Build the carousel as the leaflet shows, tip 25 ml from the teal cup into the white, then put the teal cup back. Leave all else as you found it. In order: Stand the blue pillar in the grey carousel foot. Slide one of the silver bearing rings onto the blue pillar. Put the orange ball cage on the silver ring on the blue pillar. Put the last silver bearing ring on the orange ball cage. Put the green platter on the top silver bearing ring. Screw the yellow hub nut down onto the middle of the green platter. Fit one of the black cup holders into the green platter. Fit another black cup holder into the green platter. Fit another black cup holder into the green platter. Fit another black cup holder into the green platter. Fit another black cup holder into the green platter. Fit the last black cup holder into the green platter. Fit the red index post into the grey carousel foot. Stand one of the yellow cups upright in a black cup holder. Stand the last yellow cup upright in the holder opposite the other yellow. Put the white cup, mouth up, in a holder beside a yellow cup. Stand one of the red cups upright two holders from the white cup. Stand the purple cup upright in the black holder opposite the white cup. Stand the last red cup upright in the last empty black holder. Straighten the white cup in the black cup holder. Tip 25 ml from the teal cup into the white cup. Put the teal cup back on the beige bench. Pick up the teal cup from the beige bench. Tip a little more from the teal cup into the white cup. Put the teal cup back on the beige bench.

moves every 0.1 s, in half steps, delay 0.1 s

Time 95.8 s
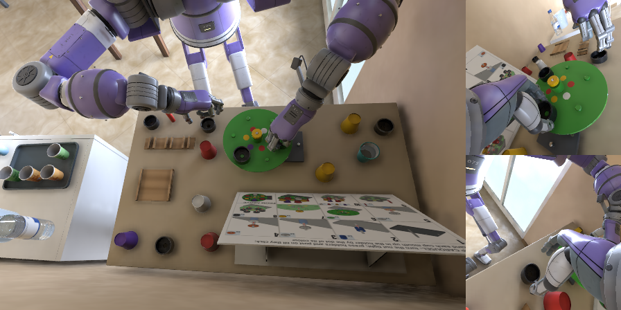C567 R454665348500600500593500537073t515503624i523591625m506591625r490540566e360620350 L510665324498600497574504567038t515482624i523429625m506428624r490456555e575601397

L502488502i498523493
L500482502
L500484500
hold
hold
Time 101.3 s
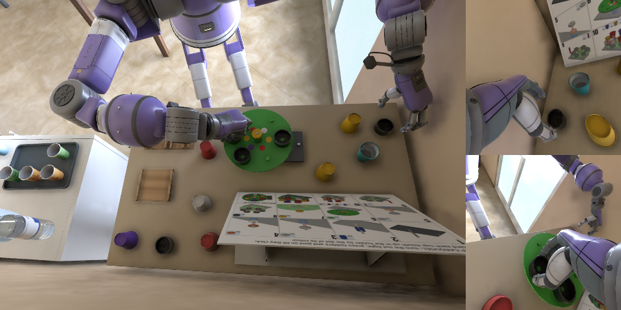C567 R477664330501600501585499553039t516518624i523572625m507572625r489543556e388622335 L587665337500600500448500585073t515497624i524409626m506409625r490460566e583612433

hold
hold
R500512498
R500496498
R500488498e500488500
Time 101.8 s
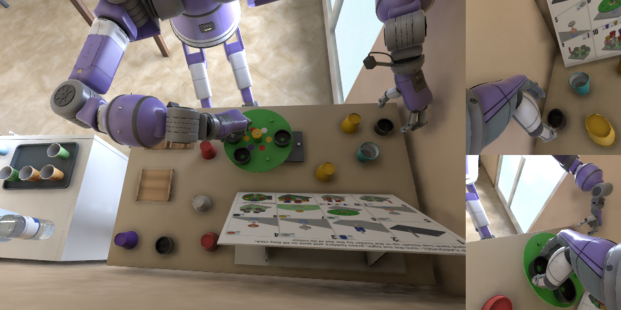C567 R477664330500600501585499553039t516517624i523571625m507571625r489543556e388622335 L587665337500600500448500585073t515497624i524409626m506409625r490460566e583612433

R500482500e498486500
R498486502e498490500
hold
R500492500
hold
hold
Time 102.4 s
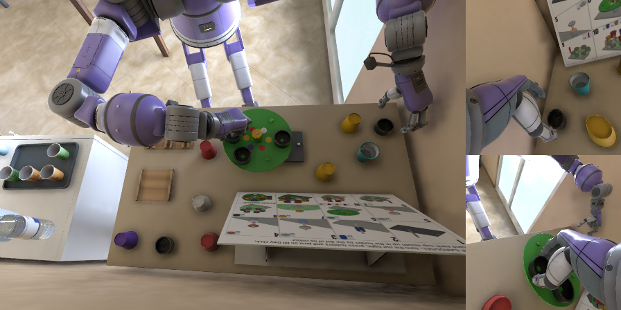C567 R477662330499600501585500553039t516518624i523572625m507572626r489543556e388621335 L587665337500600500448500585073t515497624i524409626m506409625r490460566e583612433

Rt503536489i498481495m499481493 L498522502t500496500i500501500m500503500
R500492500500502500500t501513498i499493499m499493498 L496544503t500494500i500503500m500505500
Rt500499500i500501500m500501500 L498552502t500494500m500505500
R500494502502502498500t500499500 L498548502t500494500i500503500m500505500
R498496500502502498500t500499500i500502500m501502500 L500540502t500495500i500504500m500505500
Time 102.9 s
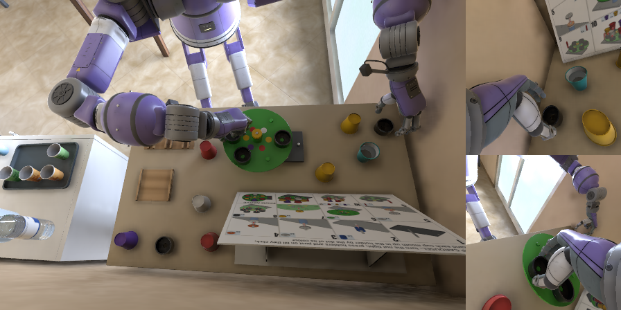C567 R477662330499600501585500552043t516516625i524573626m507574626r489543556e388620335 L586674337500600500448500585063t515492624i524412626m506414625r490460566e583612432

R498500500500502500500t500499500i500502500m500502500 L500528500t499495500m500505500
R500492500t500496499i500505499m500505499r500499502 L500516500t499496500i500504500m500505500
R500482500500496500500t500492499i500510499m499509499r500499505 Lt500496500i500504500m500505500
R500480500t499494500i500508500r500499505 Lt500496500i500504500m500505500
R500484500t499498501r500499505 Lt500496500i500504500m500505500
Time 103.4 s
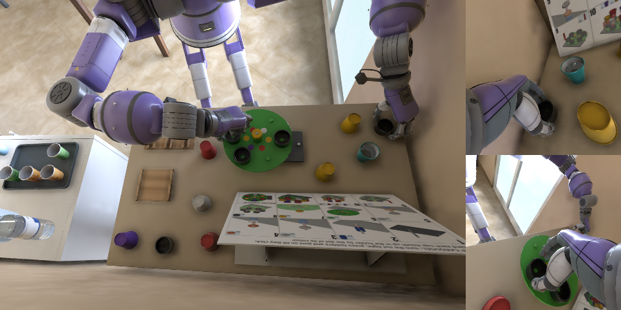C567 R477659330500600501585499552053t516511624i524579625m507580625r489542558e388620335 L586679337500600500447500585051t515485624i524418626m506421625r490460566e583612431

R500490500m500501500r500499505 Lt500497500i500505500m500505500
Rr501499504 Lt500501500i500505500m499500500
Rt500501500 Li500506500m500499500
Rr500499501 Li500506500
Li500506500
